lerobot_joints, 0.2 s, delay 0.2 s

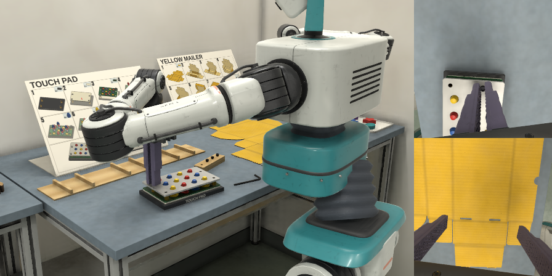R joints 103 82 -92 127 -82 97 -31, 331 -347 950, 0 0 -100, -97 23 0, 126. L joints 68 54 -68 121 81 -99 -27, 385 223 874, 0 -1 -100, 100 -1 0, 9. Torso joints 330. Base. Camera -446 1027 1354, 60 -74 -30, -78 -63 0
{"right_j1.pos": 102.6, "right_j2.pos": 82.3, "right_j3.pos": -91.8, "right_j4.pos": 127.4, "right_j5.pos": -82.0, "right_j6.pos": 97.4, "right_j7.pos": -31.0, "right_grip.pos": 98, "left_j1.pos": 67.9, "left_j2.pos": 54.2, "left_j3.pos": -68.3, "left_j4.pos": 121.0, "left_j5.pos": 80.7, "left_j6.pos": -99.1, "left_j7.pos": -27.1, "left_grip.pos": 7, "t1.pos": 329.6, "forward.pos": 0.0, "left.pos": 0.0, "turn_left.pos": 0.0}

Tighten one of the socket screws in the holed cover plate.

{"right_j1.pos": 102.5, "right_j2.pos": 82.4, "right_j3.pos": -91.8, "right_j4.pos": 127.5, "right_j5.pos": -82.1, "right_j6.pos": 97.4, "right_j7.pos": -31.0, "right_grip.pos": 98, "left_j1.pos": 67.1, "left_j2.pos": 54.1, "left_j3.pos": -67.4, "left_j4.pos": 121.3, "left_j5.pos": 80.3, "left_j6.pos": -99.5, "left_j7.pos": -13.0, "left_grip.pos": 5, "t1.pos": 329.7, "forward.pos": -0.1, "left.pos": 0.0, "turn_left.pos": 0.0}
